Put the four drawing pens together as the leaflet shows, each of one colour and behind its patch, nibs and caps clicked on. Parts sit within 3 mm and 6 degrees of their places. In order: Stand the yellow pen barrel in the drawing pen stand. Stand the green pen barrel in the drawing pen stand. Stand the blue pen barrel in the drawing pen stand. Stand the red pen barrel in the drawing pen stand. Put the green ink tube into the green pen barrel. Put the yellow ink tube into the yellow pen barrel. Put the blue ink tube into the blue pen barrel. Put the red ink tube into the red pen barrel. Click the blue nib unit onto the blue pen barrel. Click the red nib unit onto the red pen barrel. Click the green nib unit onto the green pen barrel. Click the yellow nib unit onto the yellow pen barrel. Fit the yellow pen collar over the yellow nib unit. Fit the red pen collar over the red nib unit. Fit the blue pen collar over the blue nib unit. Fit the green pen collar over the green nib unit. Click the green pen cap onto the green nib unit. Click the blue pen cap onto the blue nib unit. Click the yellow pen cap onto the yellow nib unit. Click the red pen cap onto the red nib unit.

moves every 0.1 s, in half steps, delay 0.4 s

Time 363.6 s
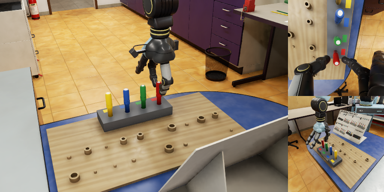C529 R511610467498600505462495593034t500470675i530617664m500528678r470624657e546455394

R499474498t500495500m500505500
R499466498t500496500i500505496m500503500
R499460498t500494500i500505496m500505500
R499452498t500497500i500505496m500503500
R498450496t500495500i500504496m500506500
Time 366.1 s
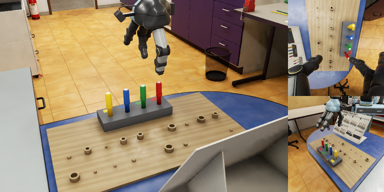C529 R504576442498600505462494593086t500445676i530625657m500553678r470624657e552430364

Rt500489500m500511500
Rt500489500m500511500
Rt500490501m500511500
Rt500488500m500511500
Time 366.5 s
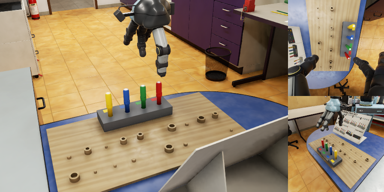C529 R504576442498600505462495593109t500433676i530625657m500565678r470624657e552430364

Rt500489500m500509500
hold
hold
hold
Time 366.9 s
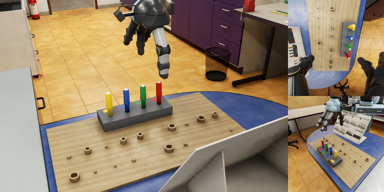C529 R504576442498600505462495593137t500420676i530625657m500580678r470624657e552430364

hold
hold
hold
hold
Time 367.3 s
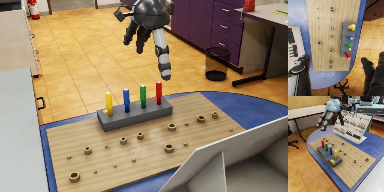C529 R504576442498600505462495593152t500407676i530625657m500591678r470624657e552430364

hold
hold
hold
hold
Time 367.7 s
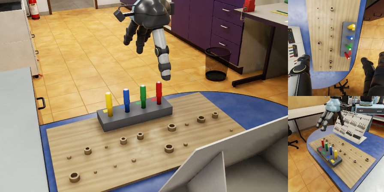C529 R504576442498600505462495593152t500407676i530625657m500591678r470624657e552430364

hold
hold
hold
hold
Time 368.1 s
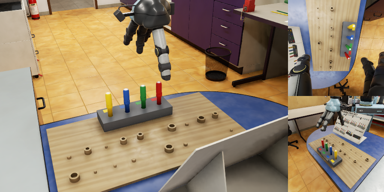C529 R504576442498600505462495593152t500407676i530625657m500591678r470624657e552430364

done
